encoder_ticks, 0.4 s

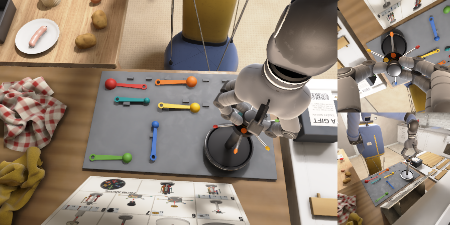R joints 134 -6 -130 71 -61 55 -82, 844 156 1096, 1 1 -100, -37 -93 -1, 21, tips 0 -24 158, 15 19 160, -15 21 160. Torso joints 529. Base. Camera 1040 48 1555, -37 -12 -92, -21 98 -5
3571,1975,571,2855,1350,2670,1110,21,0,-24,158,15,19,160,-15,21,160,529,0,0,2048

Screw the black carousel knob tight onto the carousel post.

3528,1990,649,2822,1225,2614,1517,7,0,-18,156,15,14,158,-15,16,158,528,0,0,2048
